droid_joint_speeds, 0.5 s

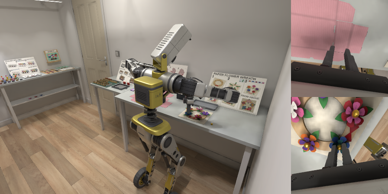R joints 70 36 -92 131 -111 91 -38, 278 -91 47, 0 0 -100, -72 -69 0, 14. L joints 106 70 -113 136 88 -81 68, 306 248 118, 0 0 -100, 6 -100 0, 27. Torso joints 395. Base. Camera -697 -687 672, 60 69 -40, 74 -67 -4

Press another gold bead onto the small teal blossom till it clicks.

[0.02, 0.00, 0.02, 0.01, 0.03, 0.02, 0.01, 0.75, 0.00, 0.04, 0.00, -0.01, -0.01, 0.00, -0.05, 0.75, 0.000, 0.000, 0.000, 0.000]
